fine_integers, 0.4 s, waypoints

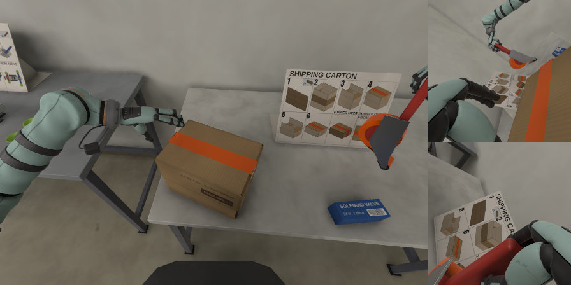R 527 -544 340, 8 1 -100, 83 56 7, 17, tips 11 21 105, 17 49 105, 3 52 105. L 453 127 269, 21 -42 -88, -17 87 -46, 81, tips 13 11 103, 18 -89 104, 4 -89 105. Base. Head 0 45. Camera 122 -2 619, 64 0 -77, 0 -100 0
52732,-54352,34020,14413,27145,746,1737,1148,2074,10487,1711,4943,10455,340,5199,10507,45339,12658,26899,-3285,28759,-6801,8060,1279,1065,10317,1796,-8947,10409,356,-8926,10538,0,0,0,-11,7809

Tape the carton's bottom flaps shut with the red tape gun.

55558,-58360,30199,15758,25972,-764,222,1574,5411,9110,1656,2848,9437,368,4414,10172,48005,15335,27179,-8225,31468,-8623,8060,1271,1087,10352,1788,-8952,10439,361,-8929,10535,1,8,0,-8,7809
